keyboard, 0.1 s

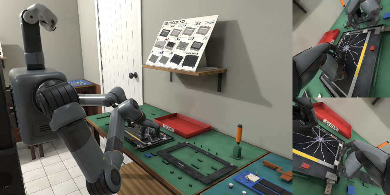R 14 475 977, 3 100 2, 90 -4 43, 12, tips 17 26 108, 26 66 109, 6 44 75, -13 40 67. L -60 473 1138, 3 100 1, -100 3 9, 13, tips 18 -26 108, 26 -67 109, 6 -43 75, -13 -40 67. Base. Camera 502, 0 25 97, 100 2 0

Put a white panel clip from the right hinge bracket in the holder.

R> f6 x1 L> f7 s2
